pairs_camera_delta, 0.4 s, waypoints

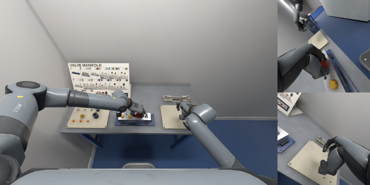R 270 135 665, 0 63 78, -1 -78 63, 16, tips 17 24 107, 26 69 109, 6 44 75, -13 40 66. L -7 163 724, 0 61 79, -100 -1 1, 26, tips 18 -26 123, 25 -67 125, 6 -69 124, -14 -42 57. Base. Head 0 52. Camera 752, 0 -62 -78

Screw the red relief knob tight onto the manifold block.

R: position x=+0 y=-1 z=+1 rotation rx=+0.3 ry=+0.1 rz=-0.2 grip=+1 thumb thumb_x=+0 thumb_y=-1 thumb_z=+0 index index_x=+0 index_y=+0 index_z=+0 middle middle_x=+0 middle_y=+0 middle_z=-1 ring ring_x=+0 ring_y=+0 ring_z=+0 | L: position x=+0 y=-2 z=+3 rotation rx=-0.2 ry=+20.7 rz=+26.3 grip=-15 thumb thumb_x=+0 thumb_y=-11 thumb_z=-3 index index_x=+0 index_y=+5 index_z=-1 middle middle_x=+0 middle_y=+6 middle_z=-2 ring ring_x=+0 ring_y=+1 ring_z=+0 | base forward=+0 left=+0 turn_left=+0.0 | head pan=+0.1 tilt=+0.0
